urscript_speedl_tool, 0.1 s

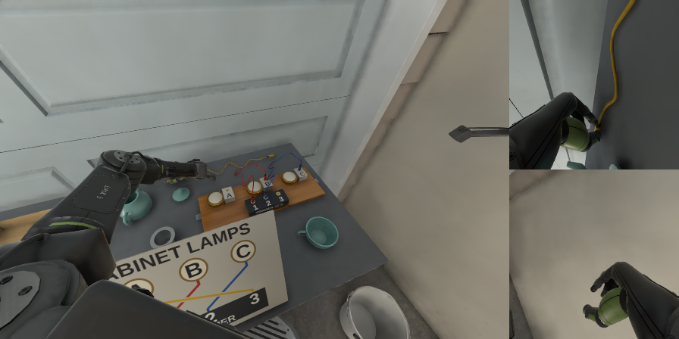R 607 299 253, 43 81 -39, 72 -5 69, 14, tips 15 26 124, 16 67 126, 6 43 74, -10 40 67, -21 39 60. L -389 631 546, -72 66 -20, 34 10 -93, 0, tips 12 -37 124, 16 -58 126, 6 -44 67, -10 -40 59, -21 -40 53. Base. Head 17 46. Camera 643, 0 72 70, 100 0 0

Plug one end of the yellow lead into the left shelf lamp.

speedl(in_tool([0.006, 0.000, -0.006, 0.00, 0.00, 0.00]), a=5) # right
rq_move(218) # right
set_thumb([0.000, 0.000, 0.000]) # right
set_index([0.000, 0.000, 0.000]) # right
set_middle([0.000, 0.000, 0.000]) # right
set_ring([0.000, 0.000, 0.000]) # right
set_little([0.000, 0.000, 0.000]) # right
speedl(in_tool([-0.049, -0.016, -0.051, 0.00, 0.00, 0.00]), a=5) # left
rq_move(255) # left
set_thumb([0.000, 0.000, 0.000]) # left
set_index([0.000, 0.000, 0.000]) # left
set_middle([0.000, -0.001, -0.014]) # left
set_ring([0.001, -0.006, -0.010]) # left
set_little([0.000, 0.000, 0.000]) # left
set_base([0.000, 0.000, 0.00])
set_head([0.00, 0.00])
